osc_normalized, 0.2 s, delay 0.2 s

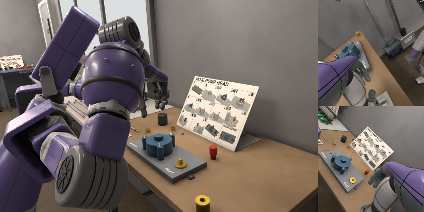R 332 -300 321, 1 0 -100, 91 42 1, 52, tips 15 13 124, 23 80 125, 6 81 125, -10 40 66. L 378 237 60, 1 -2 -100, -9 100 -2, 12, tips 18 -27 106, 17 -66 108, 7 -43 74, -10 -40 66. Base. Camera 65 -854 517, 44 85 -30, 87 -48 -7

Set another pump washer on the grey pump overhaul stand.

[0.000, 0.000, 0.000, 0.000, 0.000, 0.000, -0.10, 0.000, 0.000, 0.000, 0.000, 0.000, 0.000, 0.000, 0.000, 0.000, 0.000, 0.000, 0.000, 0.000, 0.000, 0.000, 0.000, 0.000, 0.000, 0.73, 0.000, 0.000, 0.000, 0.000, 0.000, 0.000, 0.000, 0.000, 0.000, 0.000, 0.000, 0.000, 0.280, 0.116, -0.004]
